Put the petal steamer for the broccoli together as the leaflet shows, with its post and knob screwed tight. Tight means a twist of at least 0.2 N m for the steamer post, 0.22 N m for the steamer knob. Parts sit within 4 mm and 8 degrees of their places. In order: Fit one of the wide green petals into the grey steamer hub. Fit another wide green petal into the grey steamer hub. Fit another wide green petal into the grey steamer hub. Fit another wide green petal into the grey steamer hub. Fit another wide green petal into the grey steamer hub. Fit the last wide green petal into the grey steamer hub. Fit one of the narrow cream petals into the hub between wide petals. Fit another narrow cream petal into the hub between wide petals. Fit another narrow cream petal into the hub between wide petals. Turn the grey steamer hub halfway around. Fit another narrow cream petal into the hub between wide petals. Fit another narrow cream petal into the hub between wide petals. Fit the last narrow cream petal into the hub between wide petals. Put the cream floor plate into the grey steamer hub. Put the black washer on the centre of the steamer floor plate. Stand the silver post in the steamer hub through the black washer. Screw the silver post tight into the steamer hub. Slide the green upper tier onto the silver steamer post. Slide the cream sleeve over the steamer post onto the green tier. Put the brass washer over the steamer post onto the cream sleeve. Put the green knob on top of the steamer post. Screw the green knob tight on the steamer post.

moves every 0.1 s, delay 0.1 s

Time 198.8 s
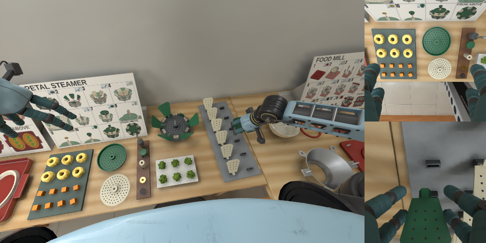C558 R568640330495596527402500482047t518468631i519531631m481532631r481469631e622555268 L409578298500600500599500515112t519566631i519434631m481434631r481566631e372545234 E491557

R500499499503500501500
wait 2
R500500499
hold
R500499499
R500495499
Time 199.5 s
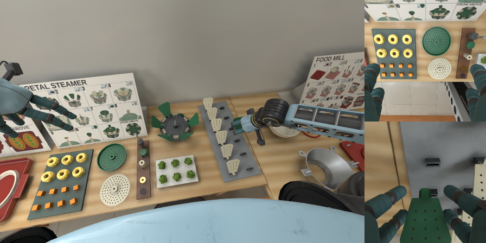C558 R568640330494595530402500482047t518468631i519531631m481532631r481469631e622555267 L409578298500600500599500515112t519566631i519434631m481434631r481566631e372545234 E491557

R499490499
R499483500
R499477500
R500469501
R499464501500502500500
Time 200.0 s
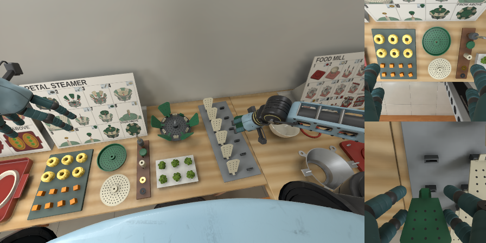C558 R567636330494595530402500482047t518468631i519531631m481532631r481469631e623554265 L409578298500600500599500515112t519566631i519434631m481434631r481566631e372545234 E491557

R492466504500506500500
R482472507500509500500
R471483510500511500500e488503532
R464491513500512500500e483505541
R461497514500512500500
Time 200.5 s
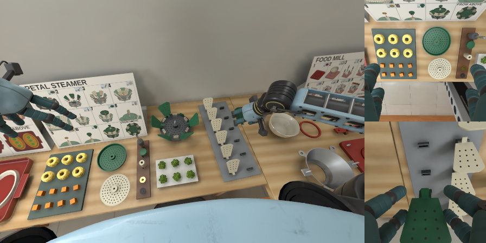C558 R565625335496595530401499489047t518468631i519531631m481532631r481469631e624555272 L411580300500600500599500516112t519566631i519434631m481434631r481566631e375546236 E491557

R461499514500511500500r500502500
R461500514501511500500m500497499
R462500513501511500500
R461500513501510500500
R460499514501510500500m500497500e466514535
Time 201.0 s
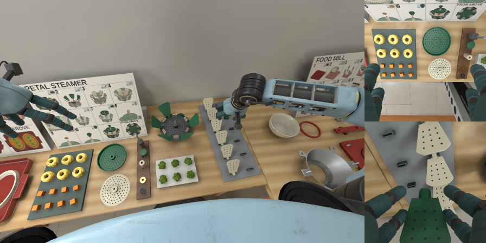C558 R548623338502595530400500506047t518468631i519531631m481531631r481468631e612556285 L409578298500600500599500515112t519566631i519434631m481434631r481566631e372545234 E491557

R460499514501509500500e464532528
R461499514500509500500e462548520
R461500513500510501500e458557513
R461501513500510501500m500498500e453555510
R462501513501510501500e450547508
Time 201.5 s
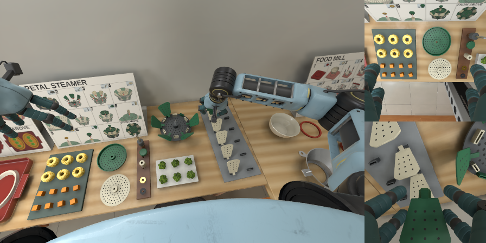C558 R530623345506595529402500521047t518468631i519531631m481531631r481468631e594573297 L409578298500600500599500515112t519566631i519434631m481434631r481566631e373544234 E491557

R463501513501510500500r500503499e448538507
R463500514501510500500e447530506
R462500514501510500500e446524506
R462499514501509500500e446519504
R462500513501509500500r500503500e446514503
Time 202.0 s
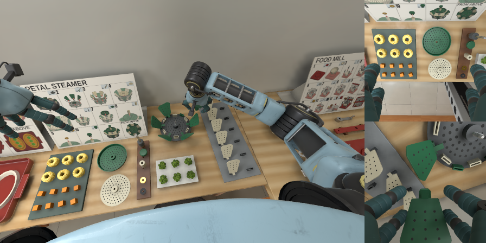C558 R516624351510596528406500533047t518468631i519531631m481531631r481469631e577585300 L409579298500600500599500515112t519566631i519434631m481434631r481566631e373545234 E491557

R463503512502508500500e448510500
R467509511502508500500e453507498
R477521509e467508495
R488530506
R496534503m500498499r500502500
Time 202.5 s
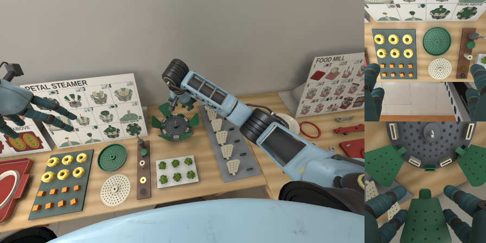C558 R502627356513596526410500545047t518468631i519531631m481531631r481469631e557589300 L409579298500600500599500515112t519566631i519434631m481434631r481566631e373545234 E491557

R500530502501500500500
R500524501
R500517500
hold
Rm500499500
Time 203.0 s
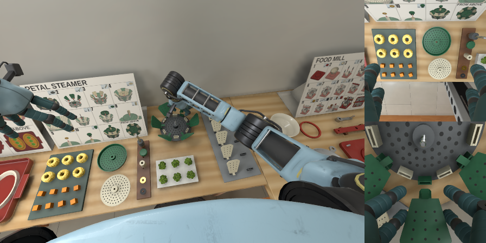C558 R500638357514595527411501545047t518468631i519531631m481531631r481469631e554592298 L409579298500600500599500515112t519566631i519434631m481434631r481566631e373545234 E491557

hold
hold
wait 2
Rm500498501
R502500499
hold
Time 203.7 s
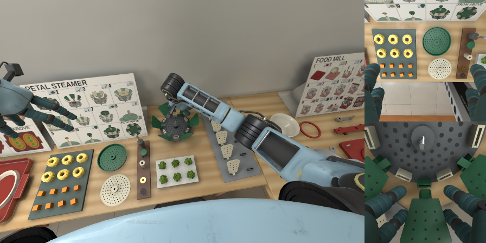C558 R500640357514595527411500545047t518468631i519531631m481532631r481469631e555593298 L409579298500600500599500515112t519566631i519434631m481434631r481566631e373545234 E491557

Rm500498500
hold
hold
R501501499m500498499
R501502498r500501500
R501504498
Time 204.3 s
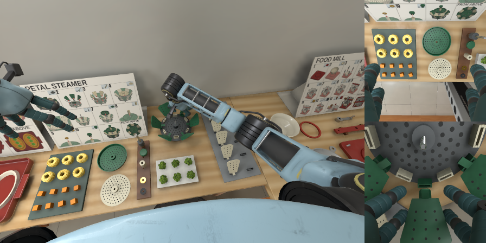C558 R500640357514595527411500545047t518468631i519531631m481532631r481469631e555593298 L409579298500600500599500515112t519566631i519434631m481434631r481566631e373545234 E491557

R501504498
hold
hold
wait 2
R502501499
R502502499
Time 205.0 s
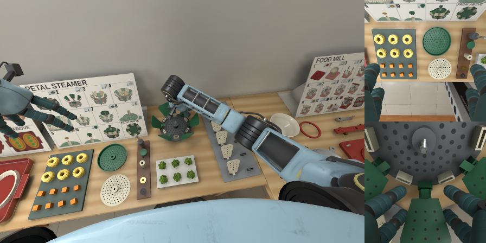C558 R500641356514595527411500545047t518468631i519531631m481531631r481468631e555593297 L409579298500600500599500515112t519566631i519434631m481434631r481566631e373545234 E491557

R501503499
R501502499
R501502499
R501502500
R501502500
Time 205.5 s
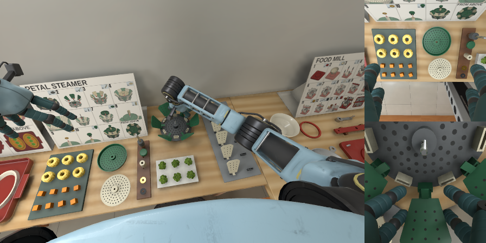C558 R500642356514595527411500545047t518468631i519531631m481531631r481468631e555593297 L409579298500600500599500515112t519566631i519434631m481434631r481566631e373545234 E491557

hold
Rr500502499
hold
hold
R501500498
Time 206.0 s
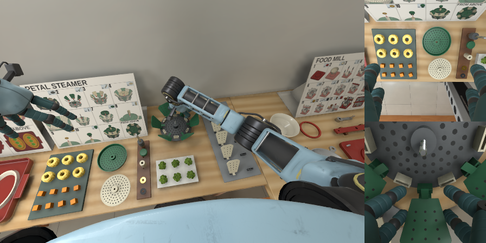C558 R500643357514595527411500545047t518468631i519531631m481531631r481469631e555593297 L409579298500600500599500515112t519566631i519434631m481434631r481566631e373545234 E491557

R501501498
R501502498499500501500
R501503499498500502500r500501500
R501503499496500503500
R501502499494500503500
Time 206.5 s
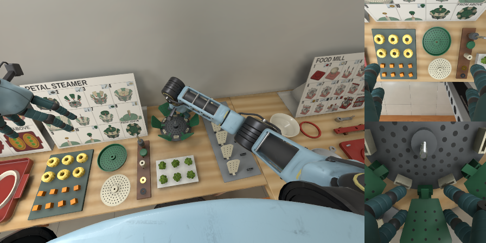C558 R500644356513596526411500545047t518468631i519531631m481531631r481469631e555594297 L409579298500600500599500515112t519566631i519434631m481434631r481566631e373545234 E491557

R501502499493500503500m500499500
R502502499493500504500r500501501
R502502499493500504500
R502502499494500503500
R502502499496500502500r500502500
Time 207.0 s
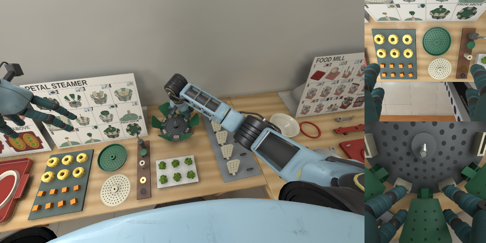C558 R500645356508598516411500545047t518468631i519531631m481532631r481468631e554593297 L409579298500600500599500515112t519566631i519434631m481434631r481566631e373545234 E491557

hold
hold
hold
Rt500492500i500508500m500506500r500494500
Rt500491500i500509500m500508500r500492499
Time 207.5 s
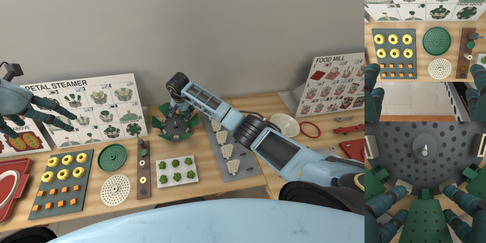C558 R500645356507599514411500545047t518469631i519531631m481532631r481469631e554593297 L409579298500600500599500515112t519566631i519434631m481434631r481566631e373545234 E491557

Rt500490500i500510500
R501500500t500495500i500508500m500504500r500496500
Rt500501500i500507500m500501500r500499500
Ri500505500
R501494499i500501500
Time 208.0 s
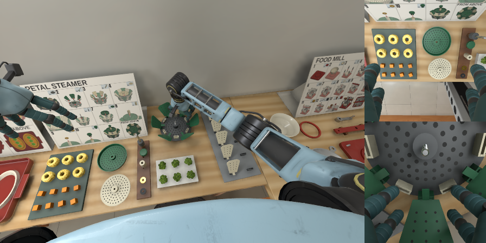C558 R500646356507599514411500545066t518460631i519542631m481538631r481462631e554593298 L409579298500600500599500515112t519566631i519434631m481434631r481566631e373545234 E491557

R501485499t500502500i500497500
R503471499500499500500i500496500
R505457500499498500500i500496500
R513456503498493501500
R523467506497487502500
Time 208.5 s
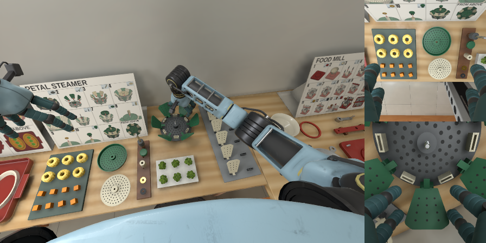C558 R501634356506599514410500543061t518462631i519539631m481538631r481462631e556590300 L409579298500600500599500515112t519566631i519434631m481434631r481566631e373545234 E491557

R534484510496481502500
R541495513495478502500
R545499515494476501500t500505500i500495500m500495500r500505500
R547500515494476501500
R548499515494476500500i500495500m500495500
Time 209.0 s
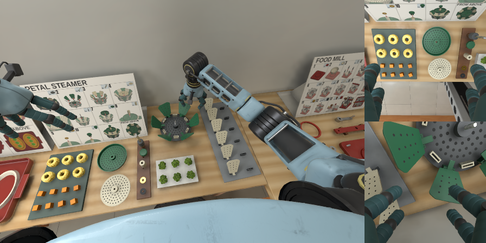C558 R515631361501600508402500518057t518464631i519537631m481537631r481463631e565588301 L409579298500600500599500515112t519566631i519434631m481434631r481566631e373545234 E491557

R548499515495477500500t500501500i500498500m500498500
R546503515495478500500
R544513514495480500500i500499500m500499500r500501500
R535522511496484500500
R522527507
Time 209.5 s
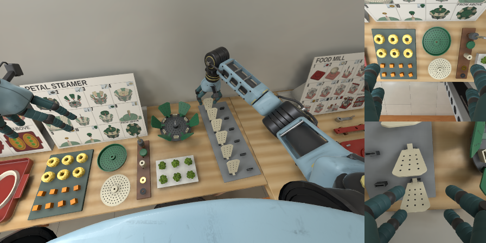C558 R533633367499600501401499486051t518466631i519534631m481534631r481466631e574583302 L409579298500600500599500515112t519566631i519434631m481434631r481566631e373545234 E491557

R511524503
R504515500
hold
hold
hold
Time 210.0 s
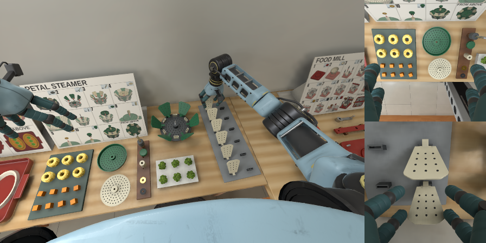C558 R537640368499600499402499481051t518466631i519533631m481533631r481467631e574584301 L409579298500600500599500515112t519566631i519434631m481434631r481566631e373545234 E491557

R500502497e497505498
R500505495501500499500
R500508492
R501511491
R501514492
